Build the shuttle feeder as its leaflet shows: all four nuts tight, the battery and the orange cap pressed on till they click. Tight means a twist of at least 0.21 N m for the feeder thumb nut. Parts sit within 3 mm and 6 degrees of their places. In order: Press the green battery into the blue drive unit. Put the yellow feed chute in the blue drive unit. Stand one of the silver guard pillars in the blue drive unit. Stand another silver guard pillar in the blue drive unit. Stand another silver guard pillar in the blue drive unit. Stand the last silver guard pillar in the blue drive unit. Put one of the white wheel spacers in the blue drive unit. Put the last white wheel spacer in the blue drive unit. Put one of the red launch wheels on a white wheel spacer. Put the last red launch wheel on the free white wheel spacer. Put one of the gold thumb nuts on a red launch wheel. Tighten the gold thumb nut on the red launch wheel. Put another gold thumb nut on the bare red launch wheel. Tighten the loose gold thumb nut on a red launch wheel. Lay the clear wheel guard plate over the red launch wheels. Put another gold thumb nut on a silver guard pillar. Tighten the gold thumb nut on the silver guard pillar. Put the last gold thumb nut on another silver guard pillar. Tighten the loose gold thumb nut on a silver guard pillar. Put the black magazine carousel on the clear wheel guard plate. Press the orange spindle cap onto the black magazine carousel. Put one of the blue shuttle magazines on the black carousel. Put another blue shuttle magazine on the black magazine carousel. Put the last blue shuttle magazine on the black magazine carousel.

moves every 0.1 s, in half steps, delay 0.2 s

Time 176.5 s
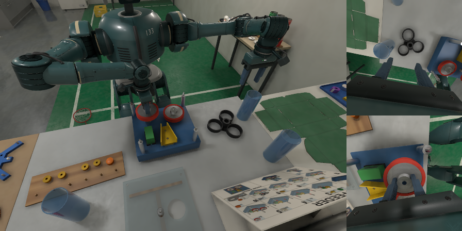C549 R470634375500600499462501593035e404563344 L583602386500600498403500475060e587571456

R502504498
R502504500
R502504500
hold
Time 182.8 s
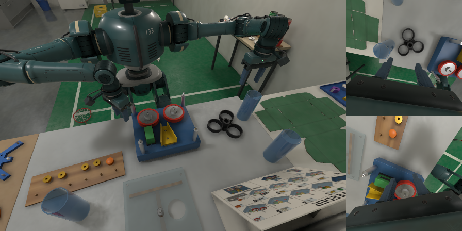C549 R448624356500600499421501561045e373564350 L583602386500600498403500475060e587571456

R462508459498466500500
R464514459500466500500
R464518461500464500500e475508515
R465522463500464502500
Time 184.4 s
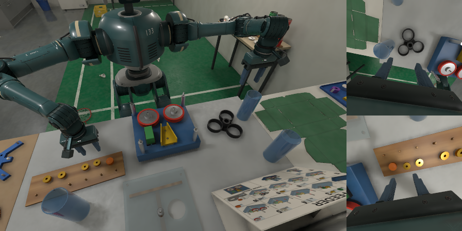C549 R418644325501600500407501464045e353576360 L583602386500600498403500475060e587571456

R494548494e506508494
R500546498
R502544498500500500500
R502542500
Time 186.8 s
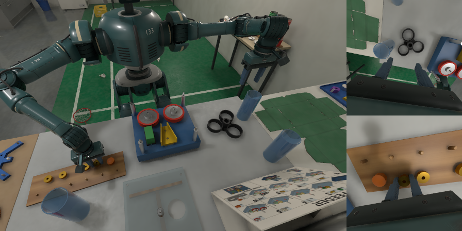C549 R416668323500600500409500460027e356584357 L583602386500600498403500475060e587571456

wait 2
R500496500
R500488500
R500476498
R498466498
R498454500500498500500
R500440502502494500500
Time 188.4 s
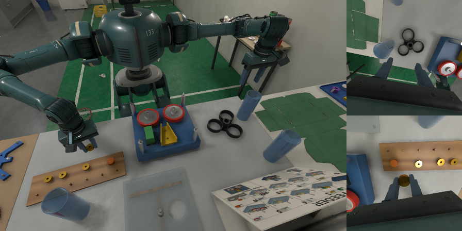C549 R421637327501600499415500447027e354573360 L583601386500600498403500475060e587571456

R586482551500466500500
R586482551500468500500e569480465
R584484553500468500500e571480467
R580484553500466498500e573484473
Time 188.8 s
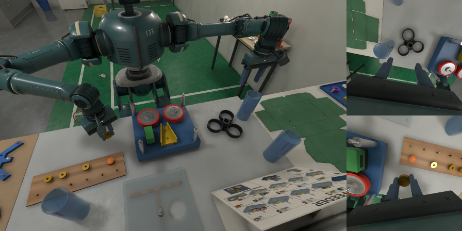C549 R438632338500600500431500428027e365570353 L583601386501600498403500475060e587571456

R580484555502466498500
R580482557502466500500
R582486559500466500500
R580498559500466500500
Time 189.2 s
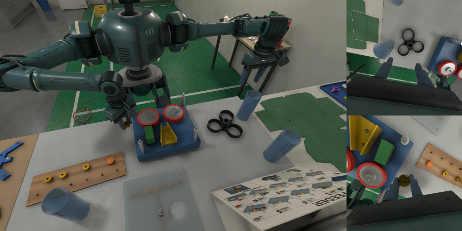C549 R455628350500600500450500413027e380567347 L583602386501600499403500475060e587571456

R580504563500468498500
R580504563500468498500e596496498
R582500563500466498500e598494506
R584500559500466500500e599498512
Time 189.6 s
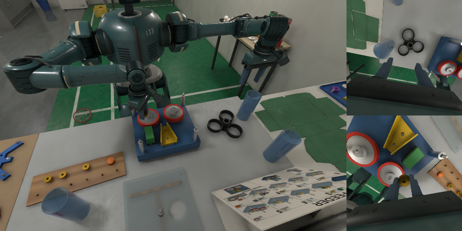C549 R472627362500600500472500404027e400566344 L583602386501600498403500475060e587571456

R582502557500466500500e595504518
R578502553500468500500e589504523
R568506545500470498500
R555512536502476498500
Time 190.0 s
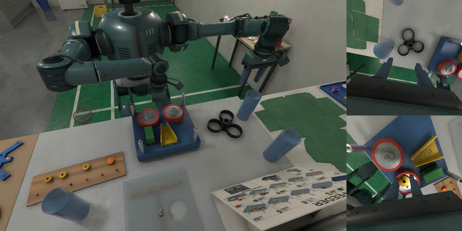C549 R488627374500600500494500400027e421565346 L583602386501600498403500475060e587571456

R535524523502486498500
R516534511
R504530504
R500520502
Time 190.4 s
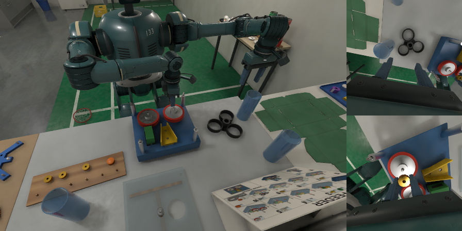C549 R501630383500600501514501401027e434568350 L583602386500600498403500475060e587571456

hold
R500502500
hold
hold
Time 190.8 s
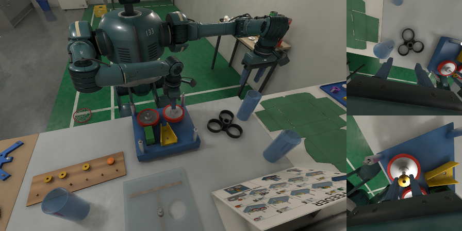C549 R502635384501600501514501401027e435570351 L583602386500600498403500475060e587571456

R500502500
R502506500
R502510500
R502510500
R502510500
R502508502
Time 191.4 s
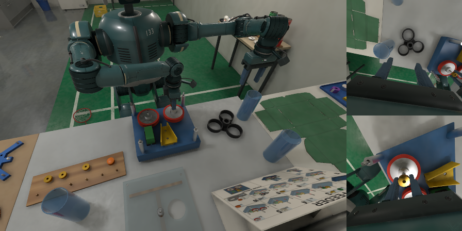C549 R502636384501600501514501401027e435571351 L583602386500600498403500475060e587571456

R502508502
R502506500
R500506500
hold
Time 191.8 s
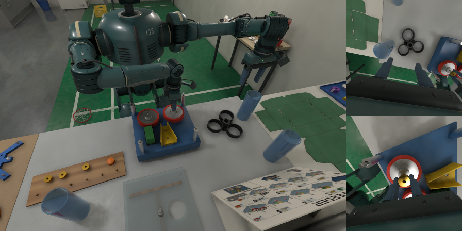C549 R502638384501600501514501401027e436572351 L583602386500600498403500475060e587571456

hold
hold
R500502500
R500504500
R498506500
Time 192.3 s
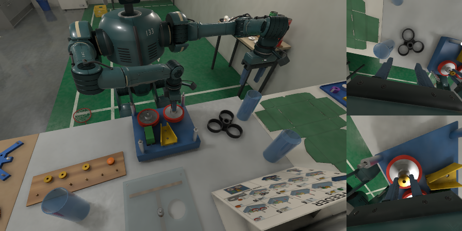C549 R502639384501600501514501401027e436572351 L583602386500600498403500475060e587571456

R498506500
R500504500
R500504500
R502504500
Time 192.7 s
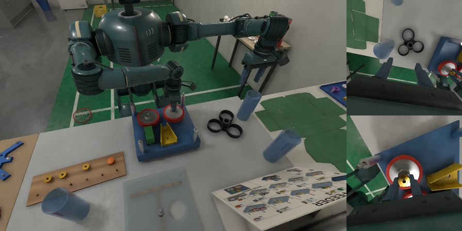C549 R502640384501600501514501401027e436573351 L583602386500600498403500475060e587571456

R500504500
R500502500
hold
hold
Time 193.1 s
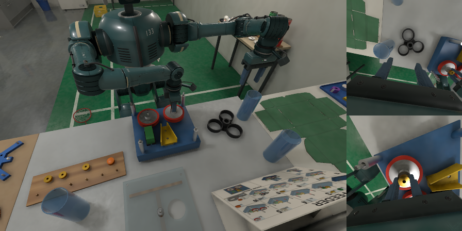C549 R502641384501600501514501401027e436573351 L583602386500600498403500475060e587571456

R500500500
R500502500
R500504500
R500504500
R498504498
hold
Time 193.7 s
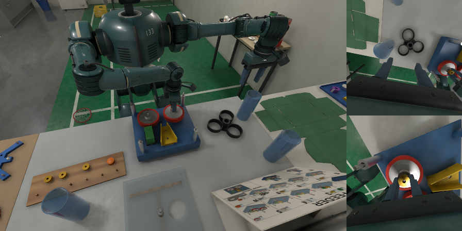C549 R502641384501600501514501401027e436574351 L583601386500600498403500475060e587571456

hold
R498506498498532500500
R500506500498566502500
R500506500500582502500
R500506500500584500500
R500506500500584500500
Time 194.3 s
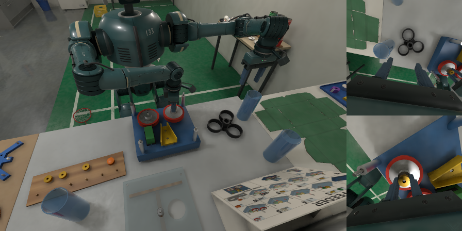C549 R503641384501600500492500400027e436573351 L583601386501600498403500475060e587571456

R502506500500584500500
R502506500500584500500
R500506500500584500500e502492502
R500506500500584500500
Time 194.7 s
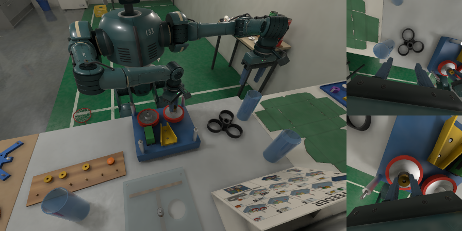C549 R503641384501600500438500422027e436573351 L583602386501600498403500475060e587571456

R500506500500584500500
R502506500500584500500
R502506500500584500500
R502506502500584500500
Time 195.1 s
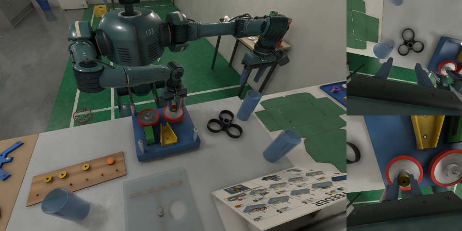C549 R503641384500600500404500471027e437571351 L583602386500600498403500475060e587571456

R504506500500584500500
R504506500500584500500
R504506500500580500500
R504506500500552500500
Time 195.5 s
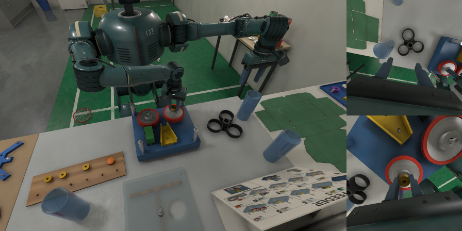C549 R503641384500600499405500530027e437571352 L583601386501600498403500475060e587571456

hold
hold
hold
R504508500500530498500
